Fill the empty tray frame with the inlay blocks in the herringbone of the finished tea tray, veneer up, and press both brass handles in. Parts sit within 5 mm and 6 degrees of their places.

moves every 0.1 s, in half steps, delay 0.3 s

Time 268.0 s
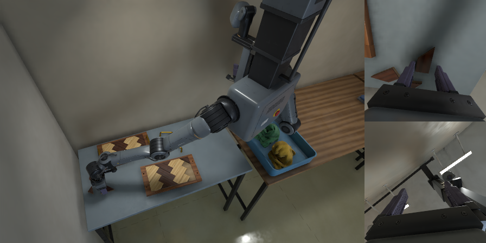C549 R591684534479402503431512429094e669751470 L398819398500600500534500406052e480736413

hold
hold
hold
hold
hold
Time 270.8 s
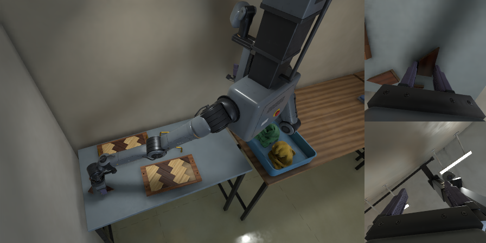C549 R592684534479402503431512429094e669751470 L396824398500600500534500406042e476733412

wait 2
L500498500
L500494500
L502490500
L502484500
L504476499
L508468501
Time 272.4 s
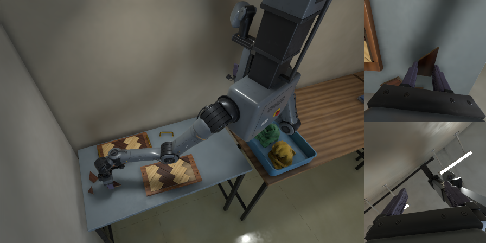C549 R592684534479402503431512429094e669751470 L409815403499600500527501404038e495748415

L559498521500514500500
L561502522500514500500
L563502524500514498500
L561500522500514498500
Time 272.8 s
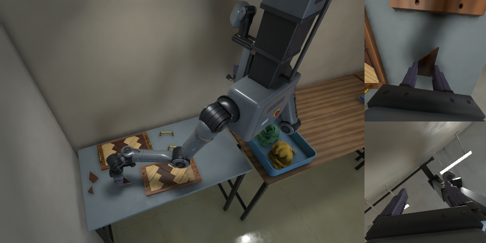C549 R592684534479402503431512429094e669751470 L422815408499600500517500401038e509756413

L562500520500512500500
L564502518500512500500
L562500518500514498500
L560498519500514498500
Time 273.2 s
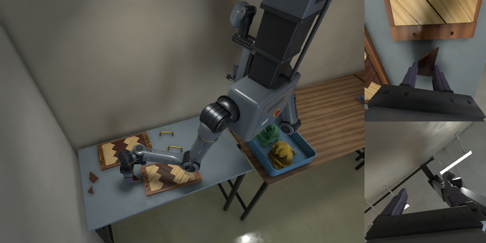C549 R592684534479402503431512429094e669751470 L436815413499600500506500400038e523760409

L559500521500514500500
L561502522500514500500e550502479
L561504524500512500500
L559502521500512500500
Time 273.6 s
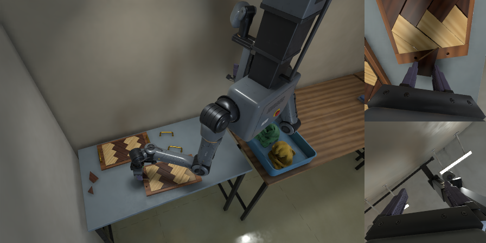C549 R592684534479402503431512429094e669751470 L450815417500600500496500400038e536762406

L560502519500514498500
L560502519500514498500
L559502521500514500500
L561502522500512500500
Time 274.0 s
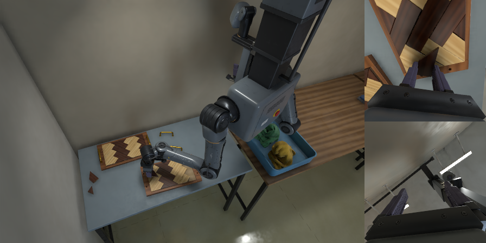C549 R591684534479402503431512429094e669751470 L464815422499600500486500401038e548761401

L562504520502512500500
L560504519502514500500
L559500521500514498500
L558496519500514500500
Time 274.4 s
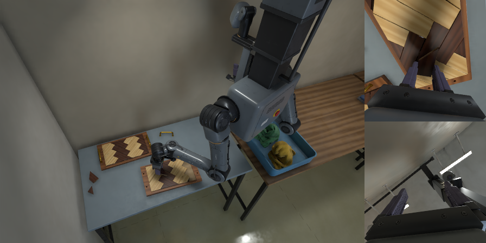C549 R592684534479402503431512429094e669751470 L477816427499600500476500403038e558759396

L558494517500514500500
L562496520500512498500
L561498522500512498500
L559498521500514500500
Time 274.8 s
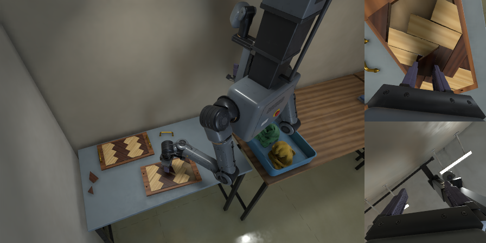C549 R591684534479402503431512429094e669751470 L491816431499600500465500406038e567755390

L557500521500512500500
L557502523502508500500
L551502522
L544500517
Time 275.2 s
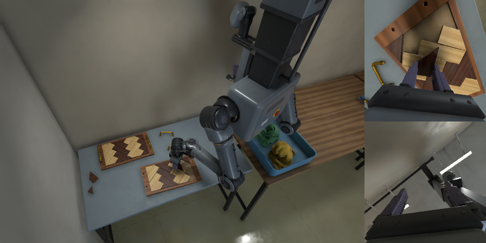C549 R592684534479402503431512429094e669751470 L504815436500600500456500410038e569751380

L531502509
L518506503
L510508502
L504508501
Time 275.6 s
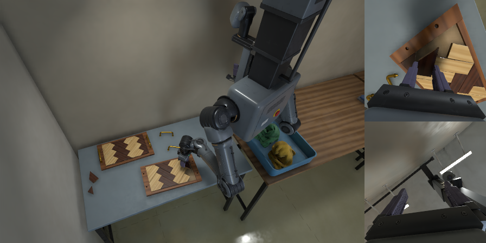C549 R592684534479402503431512429094e669751470 L516815441499600501453500412038e566747371

hold
hold
hold
hold
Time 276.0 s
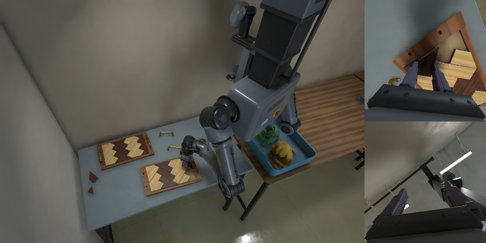C549 R592684534479402503431512429094e669751470 L518817441499600501453501412038e567747371

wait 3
L500500498
L500502498
L503504496
L503506496
L500506498
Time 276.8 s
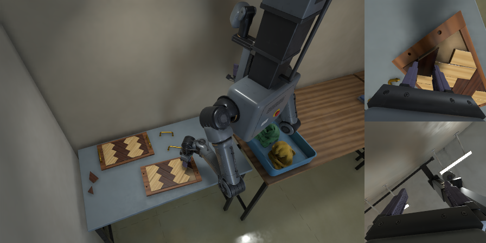C549 R591684534479402503431512429094e669751470 L518817441499600501453501412038e568747371

L500506500
L500508500
L498508500
hold
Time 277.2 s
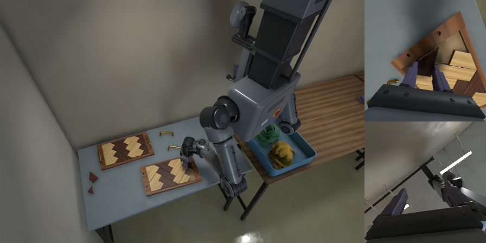C549 R592684534479402503431512429094e669751470 L519818440499600501453501412038e570746372

L498502502
L498502502
hold
L500500502
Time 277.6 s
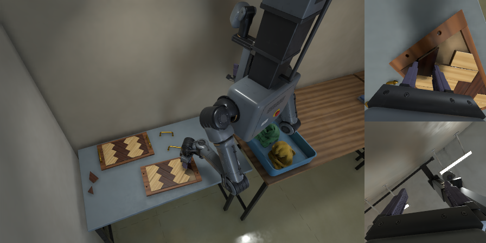C549 R592684534479402503431512429094e669751470 L518820440499600501453501412038e572747374

hold
L500500500
hold
hold
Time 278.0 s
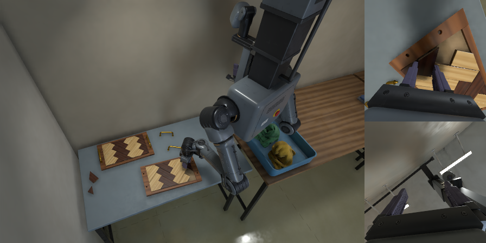C549 R592684534479402503431512429094e669751470 L518820440499600501453501412038e572747374

hold
hold
L502500500
hold
L502500500
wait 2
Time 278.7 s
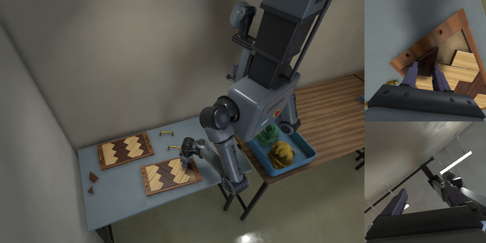C549 R592684534479402503431512429094e669751470 L518820440499600501453501412038e572747374

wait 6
L500500500498500500514
hold
L498500500500500500500
hold
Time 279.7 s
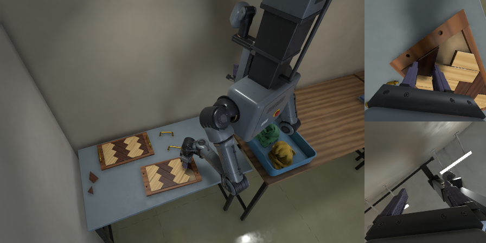C549 R592684534479402503431512429094e669751470 L518820440499600501453501412038e572747374

hold
hold
hold
hold
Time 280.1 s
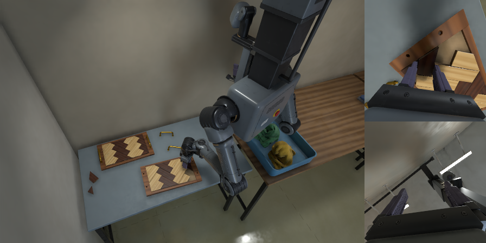C549 R592684534479402503431512429094e669751470 L519820441500600500453500412048e571747374

hold
R505502493 L502496500
R512504488 L500492500
R515506484 L498482498
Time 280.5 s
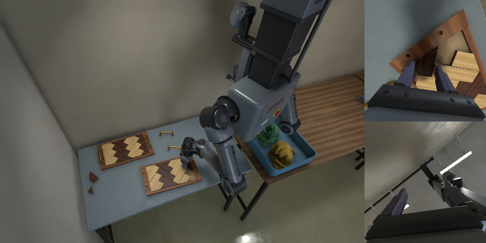C549 R592684534479402503431512429094e669751470 L518820441500600500453500412052e571747374

R515506484 L491476495
R515504484 L461484480500498500500
R515506484 L435494464
R514506486 L426500458500498500500
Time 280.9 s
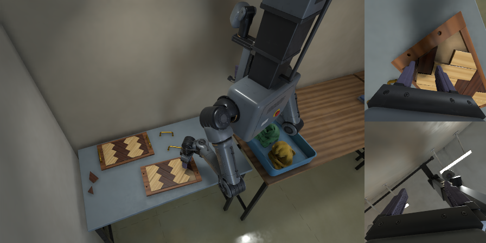C549 R594685531479402504431512429094e671749467 L518817440499600500453500412052e568747371

R514506486 L422500453500496500500e519524576
R512506486 L419498449
R515504484 L419498449500498500500
R515504484 L419502451498496500500
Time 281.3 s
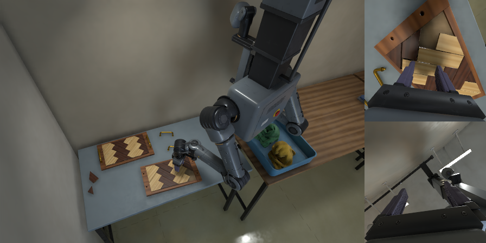C549 R597686528479402504431512429094e675745463 L504816432500600501455501411052e575749381

R514504486 L416504453498496502500
R507502491 L415502450
L417500451500496500500
R500500500 L416502455
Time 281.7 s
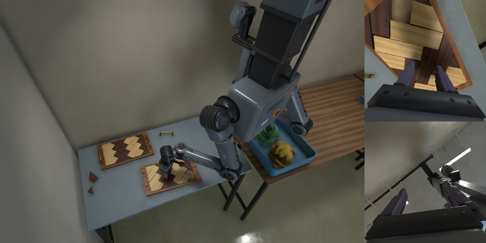C549 R601687524479402504431512429094e679741460 L486816421500600501457501410052e571755396

L420502457498496502500
L435500462
L456498471500498500500
L478498484
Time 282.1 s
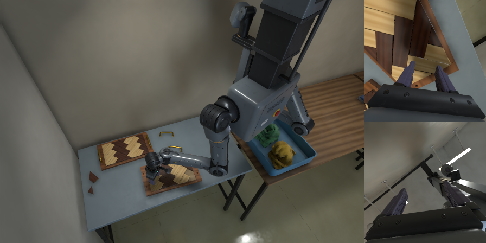C549 R601687523479402503431512429094e680740459 L468816411500600501459501409052e557760404

hold
hold
hold
B500500499
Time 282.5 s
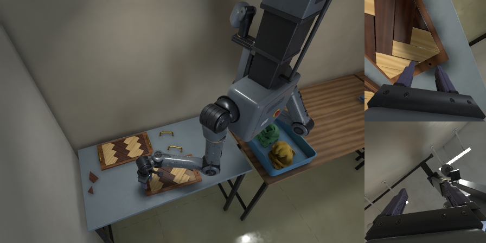C549 R601687523479402503431512429094e680740459 L459816406500600501460501408052e547762406

B500500489
B500500472
B500500456
B500500447
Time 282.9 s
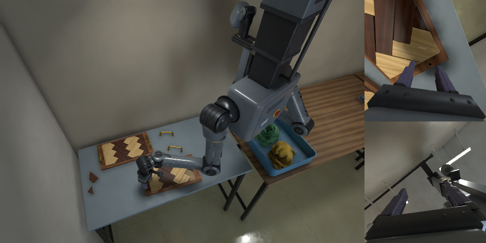C549 R602687523479402504430512429094e680740459 L459816406500600501460501408052e547762406

B500500445
B500500452
B500500466
B500500485
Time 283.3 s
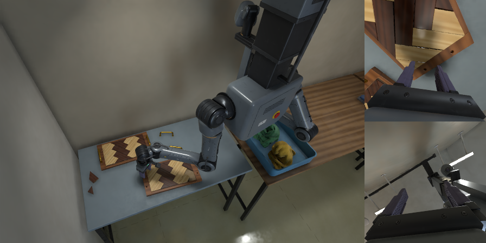C549 R612687522480402506421512440094e681740449 L455816425500600501448501415052e543762412

hold
hold
L481500489 B500500499
L461500476
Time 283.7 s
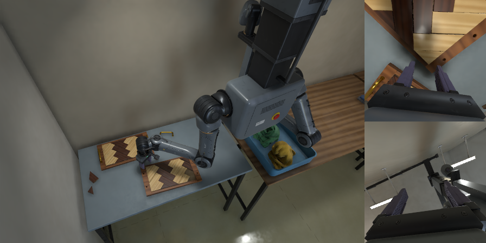C549 R619687520480402508416512447094e681740439 L454816437500600500441500420052e540762417

L444498459
L431498447
L421496445
L412490452
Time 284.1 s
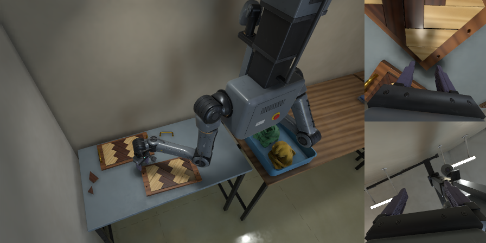C549 R619687520480402508416512447094e681740439 L448816433500600501440501420052e537762419

L407484459
L406478467
L406472477
L407468486
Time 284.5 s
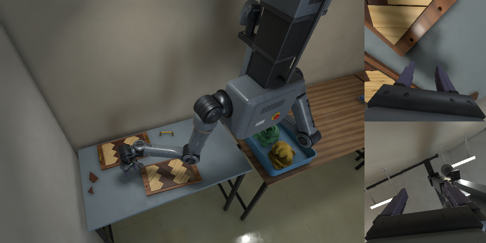C549 R619687520480402508416512447094e681740439 L430815422500600501440501420052e521761422

L408464492
L410460496
L409456498
L411456498
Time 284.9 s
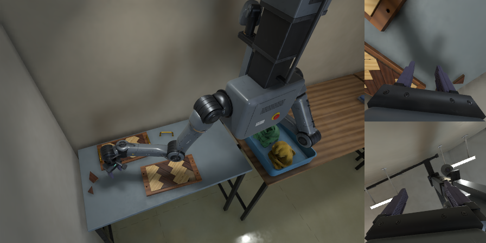C549 R619687520480402508416512447094e681740439 L409808417501600501440501420052e501755423

L415458497
L426464497
L440474497500502502500
L458482499
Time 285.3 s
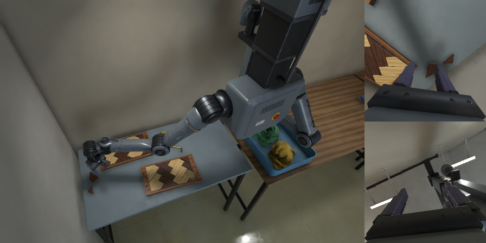C549 R619687520480402508416512447094e681740439 L389799417501600501440501420052e481743424

L474490498
L484494498
L492496499
hold
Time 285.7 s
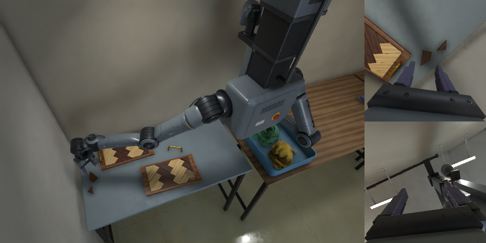C549 R619687520480402508416512447094e681740439 L377794416500600500440500420052e467729424

L500500500
hold
hold
R500508500e500508500 L500508500e495502503
R500522500e500522500 L500522500e495516503
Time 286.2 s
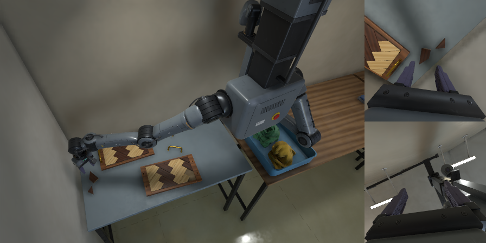C549 R619687520480402508416512447094e681740439 L376793416500600500440500420052e465726424

R500536500e502534500 L500536502e498532500
R500546500e502538500 L500546500e498538498
R500546500e500538500 L500546498e498536500
R500540500e500538500 L500540500e498536500
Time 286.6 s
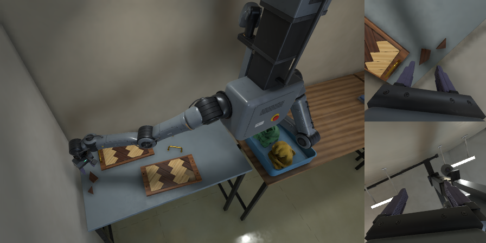C549 R619691520480402508416512447094e681742439 L376797416500600501440500420052e465728424

R500536500e500538500 L500538502e500538500
R500536500e500538500 L500538500e500538500
R500538500e500538500 L502540500e500538500
R500536500e500538500 L500536500e500538500
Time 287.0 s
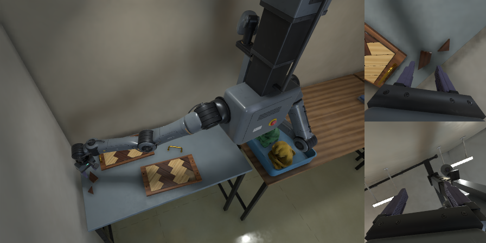C549 R619701520480402508416512447094e681751439 L376806416500600501440500420052e464736424

R500536500e500538500 L500536500e500538498
R500538500e500538500 L500536500e500538498
R500532500e500538500 L500532500e500538500
R500518500e500532498 L500518500e500534500
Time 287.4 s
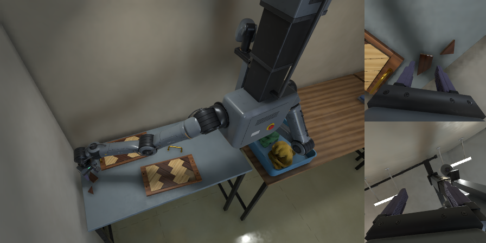C549 R619709520480402508416512447094e681759439 L376815416500600501440500420052e464744424

hold
hold
hold
hold
